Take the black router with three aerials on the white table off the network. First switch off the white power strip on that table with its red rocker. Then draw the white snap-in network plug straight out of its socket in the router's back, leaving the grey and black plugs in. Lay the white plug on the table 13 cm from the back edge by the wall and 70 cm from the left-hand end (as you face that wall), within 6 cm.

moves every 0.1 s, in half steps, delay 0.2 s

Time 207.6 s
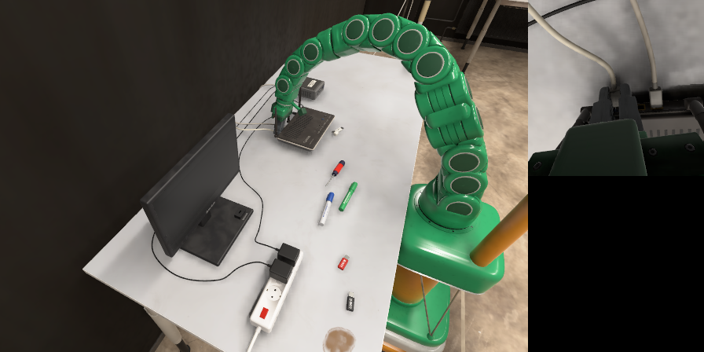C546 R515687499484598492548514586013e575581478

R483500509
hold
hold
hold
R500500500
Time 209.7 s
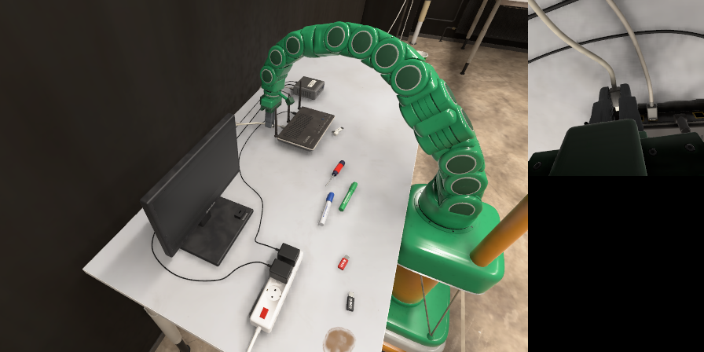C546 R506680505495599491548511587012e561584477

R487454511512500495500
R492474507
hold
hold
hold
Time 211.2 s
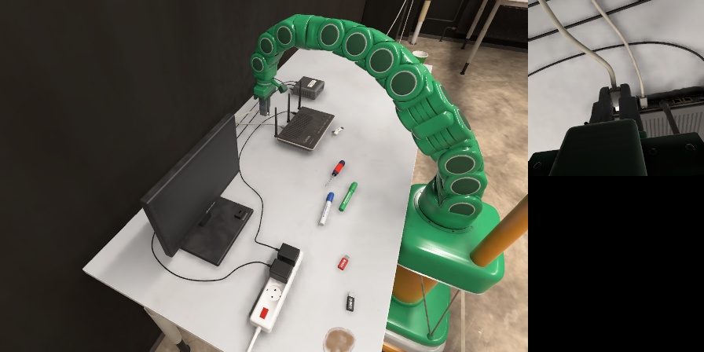C546 R502669507500600500549500587012e554579470

hold
R492494489499494502500
R486486476500486504500
R479478460498478508500
R475474451496472511500
R470472447498468512500
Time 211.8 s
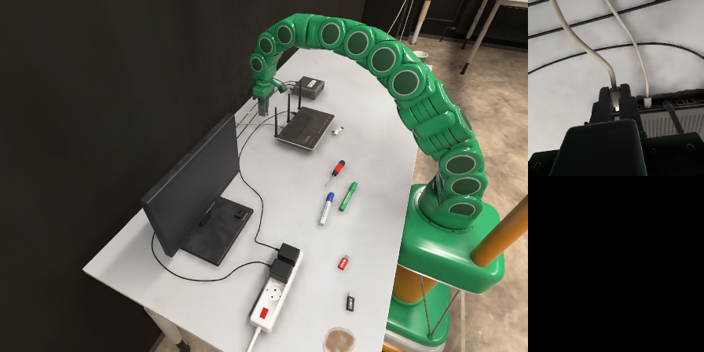C546 R500667504498600500542501591012e555578469

R470472444498466512500
R468472443496468511500
R468470443495468513500
R469470441497466514500
R469470441497466514500
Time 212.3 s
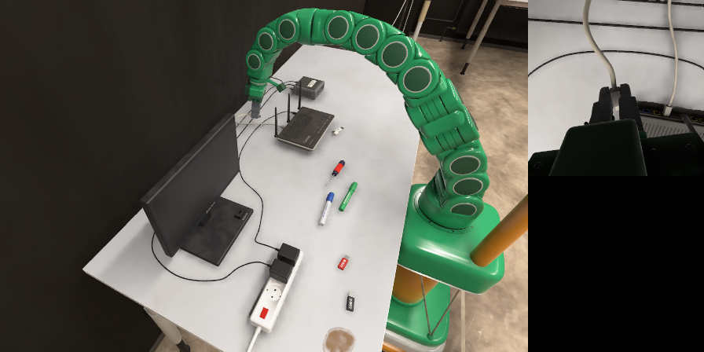C546 R491659489488599495513507599012e557572462

R470472444498468512500
R470472444498468512500
R471472445496468511500
R473474450496472511500
R479482463498480508500
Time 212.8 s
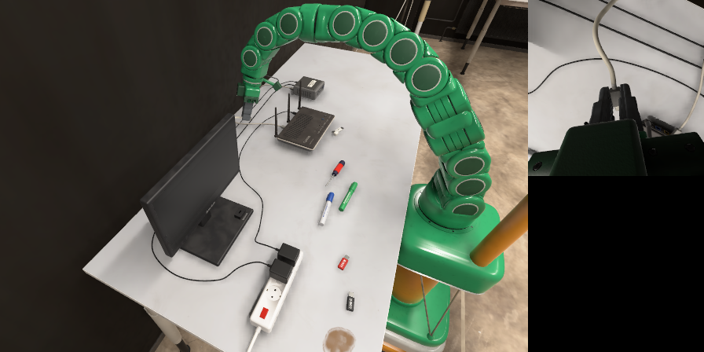C546 R483651473479597487481509598012e557568456

R487488474499486506500
R494494485498492503500
hold
hold
hold
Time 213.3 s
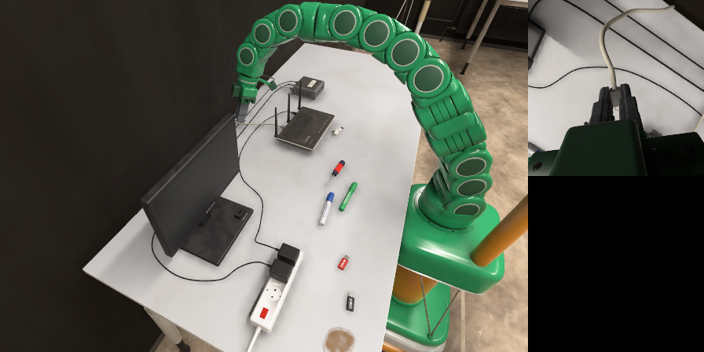C546 R479648466476595482467509594012e557567453

hold
hold
hold
hold
R500498500
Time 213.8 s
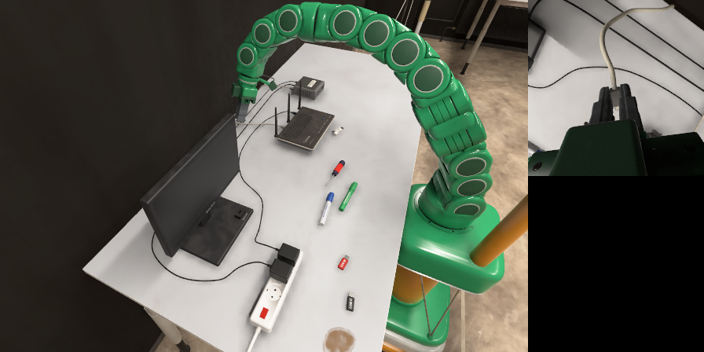C546 R479648466476595482467509594012e557567454

hold
hold
hold
hold
hold
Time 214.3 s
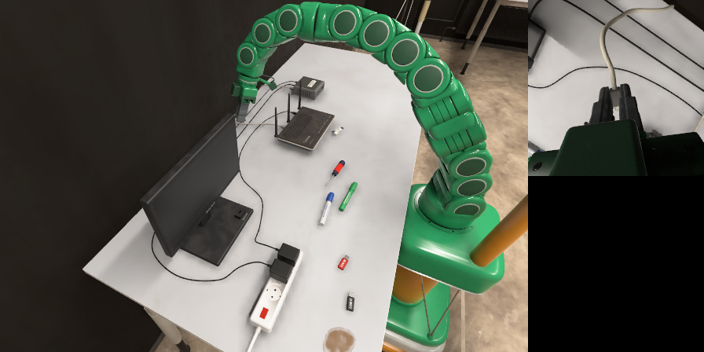C546 R479648466476595482467509594012e557567454

hold
hold
hold
R488496489500494504500
R475492475498488508500
R463490459496480511500
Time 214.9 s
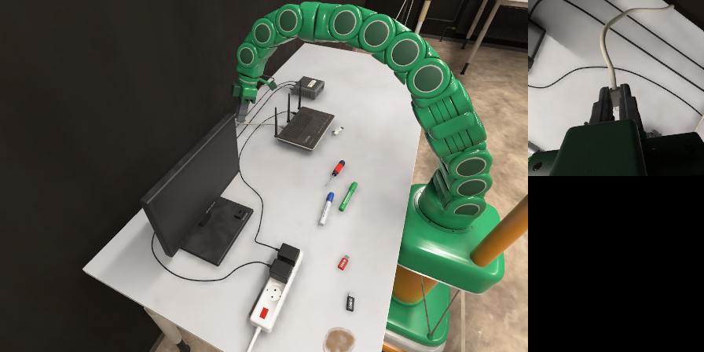C546 R479648466475595482467509594012e557567454

R453486449496476516500
R447484443495474520500
R445484442494474519500
R445482439494472519500
R446484440494472519500
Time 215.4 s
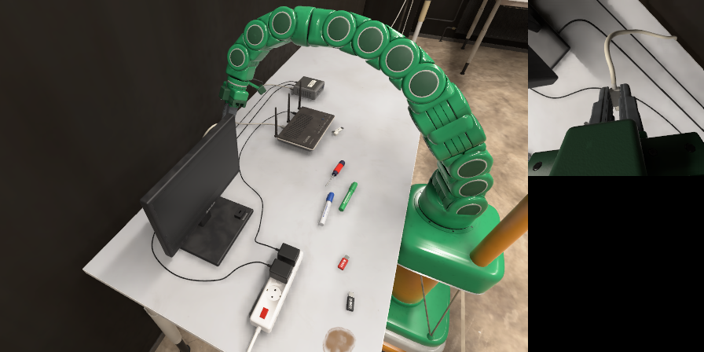C546 R467644453468591473447506585012e552569450

R456492452496472519500
R473506471499472513500e475534491
R504530509503476504500
R530548544508484498500
R545554559510486494500
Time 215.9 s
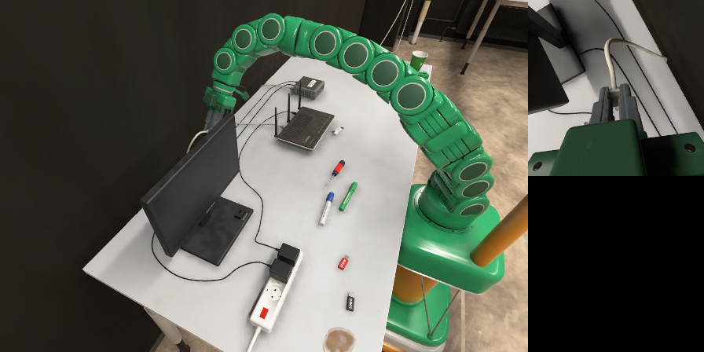C546 R457644441465586462426500568012e544576445

R546554560510484494500
R547556563509484491500
R548556561509486491500
R547556559511486492500
R546556560511484492500
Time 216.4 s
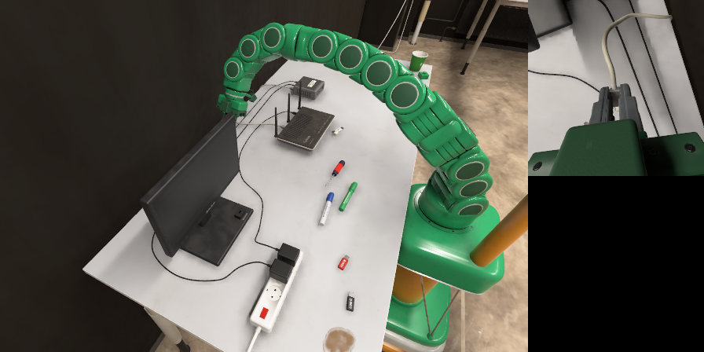C546 R468659458475590465418499557012e545582454

R544552557509486491500
R541548553508488493500
R530538540507490495500
R522526531506492497500
R510512515
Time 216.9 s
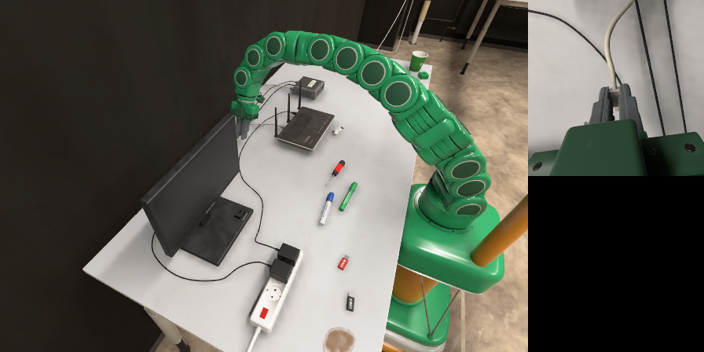C546 R480673473484594470411500546013e547587462

R504502505
hold
hold
hold
hold
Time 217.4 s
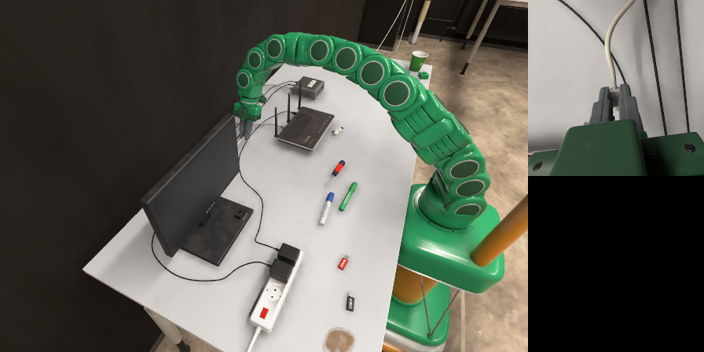C546 R482676476486595472410500544013e547588464

hold
hold
hold
hold
hold
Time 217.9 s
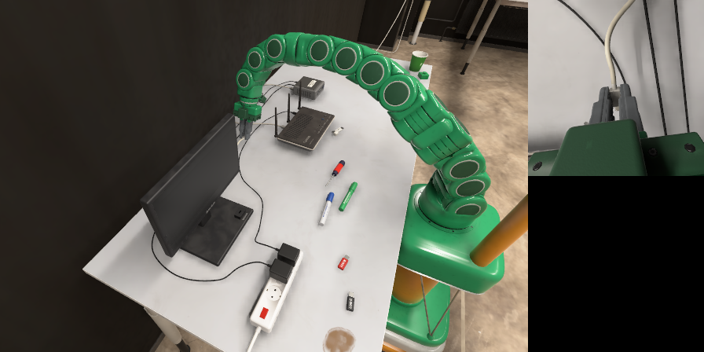C546 R482676476486595472410500544012e547588464

hold
hold
R501500489505502496500
R502500476511504492500
R502502464517508491500
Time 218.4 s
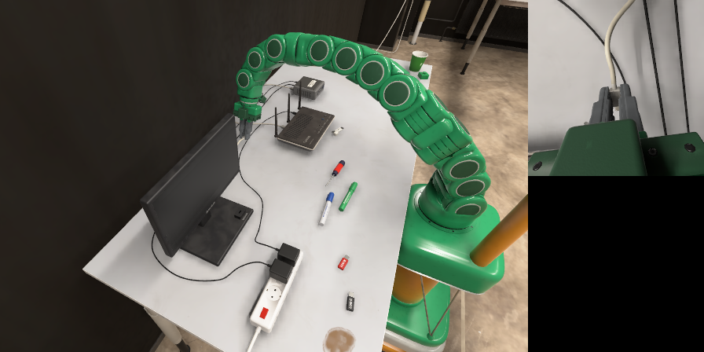C546 R482676475486595473410500544012e547588464

R505504459520510488500
R514500451520510488500
R526500446518510489500
R543502444512510491500
R555504443508508493500
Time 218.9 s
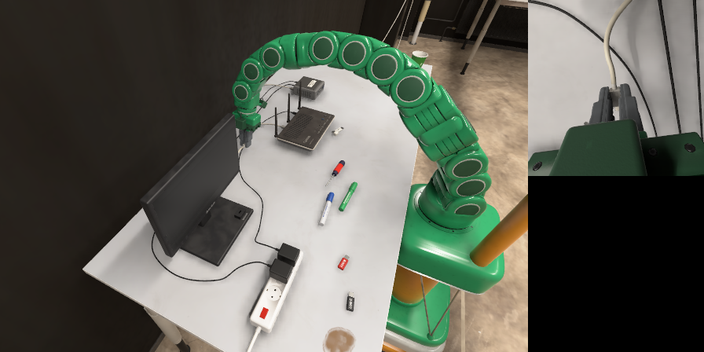C546 R484676464494599490414500552012e545581452

R562502447505506496500
R565504449503506495500
R566504448501506494500
R565502449500506496500e540476477
R562502450500506496500
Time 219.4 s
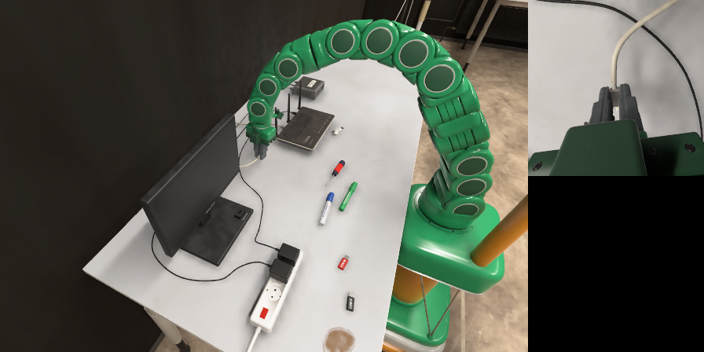C546 R499678450497600498419499558012e553571441

R559502453500506496500
R545502465502504497500
R533502475499502497500
R516498488
hold
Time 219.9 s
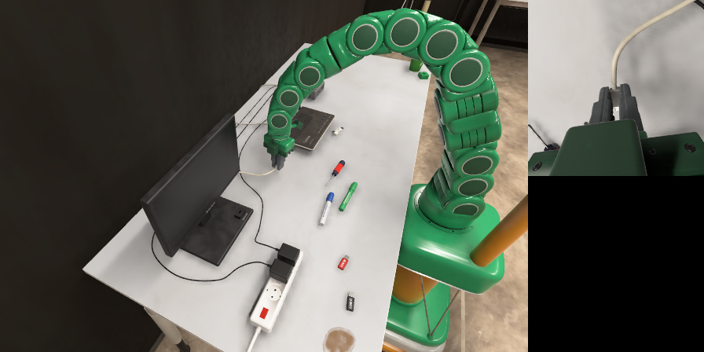C546 R513679439499600501422499562012e562566433

hold
hold
hold
hold
hold
